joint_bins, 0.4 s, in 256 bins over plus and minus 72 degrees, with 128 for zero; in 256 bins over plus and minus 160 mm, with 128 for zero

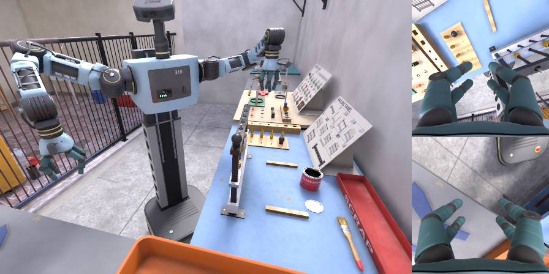R joints 43 125 -58 129 105 -67 -71, 272 -458 222, 0 1 -100, 18 98 0, 59, tips 19 -38 131, 19 37 131, -19 37 131, -19 -37 131. L joints 92 100 -63 122 -74 114 -46, 310 415 366, 0 -1 -100, 31 -95 1, 26, tips 18 21 131, 19 -21 131, -19 -21 131, -19 21 131. Torso joints 693. Base. Camera 970 -341 618, -76 45 -47, 53 85 -3

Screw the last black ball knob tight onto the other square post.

128 128 128 128 128 128 128 135 128 128 128 128 128 128 128 128 128 128 128 128 98 147 123 121 119 96 152 60 128 128 128 128 128 128 128 128 128 128 128 128 128 128 128 128
